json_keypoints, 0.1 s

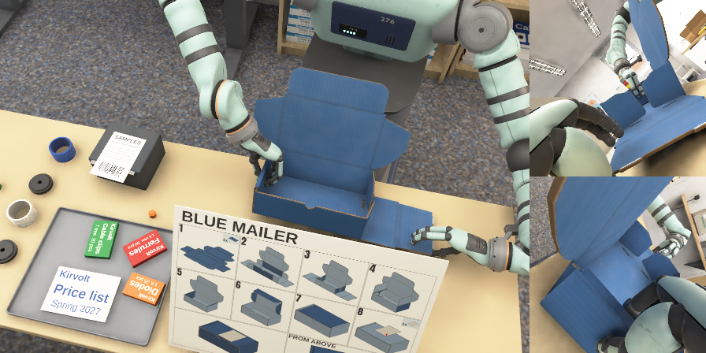R 565 -109 838, 31 4 -95, -9 100 2, 3, tips 13 29 104, 18 44 106, 2 45 104. L 588 244 814, 5 -64 -76, -6 76 -64, 53, tips 13 -7 105, 18 -72 105, 3 -73 106. Base. Camera 1100 69 1717, -52 -17 -84, -34 94 2
{"right": {"points": [527.7, -113.8, 951.7, 565.5, -120.1, 837.4, 563.5, -97.4, 837.8], "thumb": [12.8, 28.9, 103.9], "index": [17.5, 43.8, 105.9], "middle": [1.7, 44.7, 104.1]}, "left": {"points": [581.7, 320.9, 906.0, 585.7, 271.7, 790.6, 590.0, 215.9, 837.8], "thumb": [12.6, -6.6, 104.8], "index": [18.1, -72.3, 105.1], "middle": [3.1, -72.6, 105.7]}, "base": [0.0, 0.0, 0.000]}

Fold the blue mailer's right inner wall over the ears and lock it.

{"right": {"points": [527.7, -113.8, 951.5, 565.4, -118.9, 837.2, 563.7, -99.0, 837.5], "thumb": [19.0, 66.2, 81.8], "index": [15.1, 15.8, 88.9], "middle": [3.9, 33.6, 97.7]}, "left": {"points": [580.9, 302.5, 905.0, 584.9, 253.0, 789.9, 589.2, 197.5, 836.9], "thumb": [12.7, -6.7, 104.8], "index": [18.0, -72.3, 105.1], "middle": [3.2, -72.8, 105.7]}}
